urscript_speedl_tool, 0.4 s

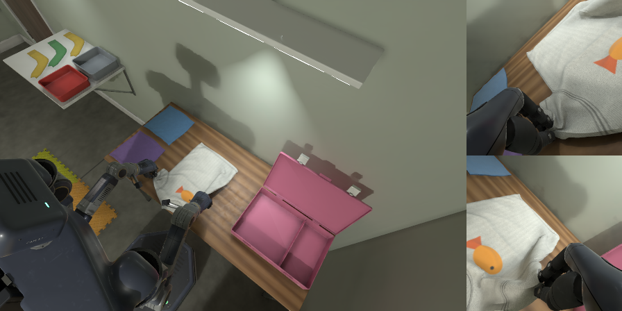R -96 1035 321, 1 100 2, 42 -2 91, 0, tips 15 37 125, 22 51 126, 4 50 125, -12 47 122, -28 49 109. L -362 1135 508, 2 100 2, -71 3 -70, 0, tips 16 -36 125, 22 -51 126, 6 -50 126, -12 -47 121, -28 -49 110. Base. Camera 1161, 5 87 49, 100 -6 0

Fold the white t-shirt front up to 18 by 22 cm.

speedl(in_tool([0.023, 0.006, -0.004, 0.00, 0.00, -0.03]), a=5) # right
rq_move(255) # right
set_thumb([0.000, 0.000, 0.000]) # right
set_index([0.000, 0.000, 0.000]) # right
set_middle([0.000, 0.000, 0.000]) # right
set_ring([0.000, 0.000, 0.000]) # right
set_little([0.000, 0.000, 0.000]) # right
speedl(in_tool([0.000, -0.001, 0.000, 0.00, 0.00, 0.04]), a=5) # left
rq_move(255) # left
set_thumb([0.000, 0.000, 0.000]) # left
set_index([0.000, 0.000, 0.000]) # left
set_middle([0.000, 0.000, 0.000]) # left
set_ring([0.000, 0.000, 0.000]) # left
set_little([0.000, 0.000, 0.000]) # left
set_base([0.000, 0.000, 0.000])
